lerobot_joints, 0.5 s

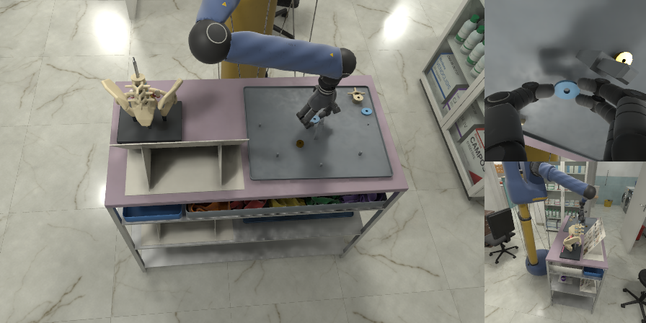R joints 62 57 -90 115 -74 -24 -114, 570 -325 912, 0 0 -100, -21 -98 0, 35, tips 0 -29 158, 15 28 160, -15 29 160. Torso joints 944. Base. Camera 1012 -1221 2159, -34 38 -86, 67 74 6
{"j1.pos": 61.5, "j2.pos": 56.6, "j3.pos": -89.8, "j4.pos": 114.5, "j5.pos": -73.9, "j6.pos": -24.1, "j7.pos": -113.7, "grip.pos": 23, "thumb_x.pos": 0.0, "thumb_y.pos": -28.9, "thumb_z.pos": 158.0, "index_x.pos": 15.2, "index_y.pos": 28.2, "index_z.pos": 159.9, "middle_x.pos": -15.2, "middle_y.pos": 28.7, "middle_z.pos": 160.0, "t1.pos": 944.3, "forward.pos": 0.0, "left.pos": 0.0, "turn_left.pos": 0.0}

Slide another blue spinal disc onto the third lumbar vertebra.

{"j1.pos": 65.5, "j2.pos": 59.6, "j3.pos": -93.2, "j4.pos": 117.8, "j5.pos": -73.3, "j6.pos": -22.4, "j7.pos": -111.4, "grip.pos": 13, "thumb_x.pos": 0.0, "thumb_y.pos": -22.9, "thumb_z.pos": 155.9, "index_x.pos": 15.2, "index_y.pos": 23.2, "index_z.pos": 158.2, "middle_x.pos": -15.2, "middle_y.pos": 22.8, "middle_z.pos": 158.2, "t1.pos": 945.4, "forward.pos": 0.0, "left.pos": 0.0, "turn_left.pos": 0.0}
